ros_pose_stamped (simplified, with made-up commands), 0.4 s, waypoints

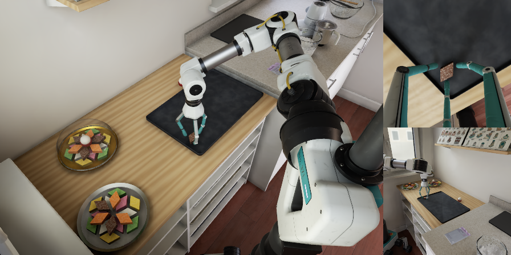R 329 -448 21, 0 -1 -100, -98 19 0, 56, tips 0 -34 199, 30 17 199, -30 17 200. Base. Camera 243 302 915, 8 -66 -74, -99 -12 0
pose: {position: {x: 0.3287, y: -0.4483, z: 0.0209}, orientation: {x: 0.637, y: -0.771, z: 0.001, w: 0.003}}
gripper: {position: 0.0560}
thumb: {thumb_x: 0.0000, thumb_y: -0.0344, thumb_z: 0.1992}
index: {index_x: 0.0298, index_y: 0.0171, index_z: 0.1995}
middle: {middle_x: -0.0299, middle_y: 0.0170, middle_z: 0.1997}
base: {forward: 0.0000, left: 0.0000, turn_left: 0.000}

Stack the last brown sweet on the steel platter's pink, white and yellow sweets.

pose: {position: {x: 0.3282, y: -0.4468, z: 0.0205}, orientation: {x: 0.637, y: -0.771, z: 0.002, w: 0.002}}
gripper: {position: 0.0459}
thumb: {thumb_x: 0.0000, thumb_y: -0.0303, thumb_z: 0.1992}
index: {index_x: 0.0258, index_y: 0.0151, index_z: 0.1995}
middle: {middle_x: -0.0243, middle_y: 0.0137, middle_z: 0.1997}
base: {forward: -0.0001, left: 0.0000, turn_left: 0.000}
